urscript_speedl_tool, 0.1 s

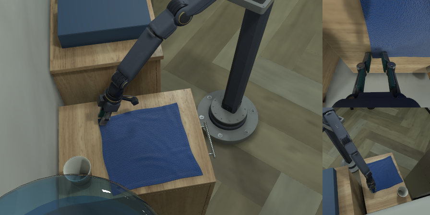R -234 1133 717, -39 91 -11, 26 0 -96, 26. Camera 1754, 0 83 56, 100 1 0

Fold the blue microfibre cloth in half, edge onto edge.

speedl(in_tool([-0.006, 0.013, -0.006, 0.00, 0.00, 0.00]), a=5)
rq_move(230)
